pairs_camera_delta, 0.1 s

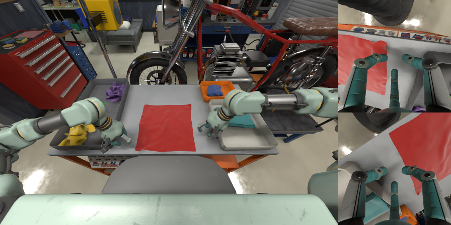R 191 91 583, -21 53 82, -50 -78 38, 39, tips 0 -27 146, 24 13 146, -24 14 147. L -223 137 559, 17 60 78, -80 55 -25, 39, tips 0 28 146, 24 -13 146, -24 -14 146. Base. Head 0 52. Camera 1488, 0 -61 -79

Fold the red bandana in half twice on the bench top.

R: position x=-1 y=-9 z=+6 rotation rx=+0.5 ry=-1.7 rz=-3.8 grip=+5 thumb thumb_x=+0 thumb_y=-3 thumb_z=+0 index index_x=+2 index_y=+2 index_z=+0 middle middle_x=-2 middle_y=+2 middle_z=-1 | L: position x=+1 y=-13 z=+6 rotation rx=+0.5 ry=+1.1 rz=+3.0 grip=+5 thumb thumb_x=+0 thumb_y=+3 thumb_z=+0 index index_x=+2 index_y=-2 index_z=+0 middle middle_x=-2 middle_y=-1 middle_z=+0 | head pan=-0.1 tilt=+0.0
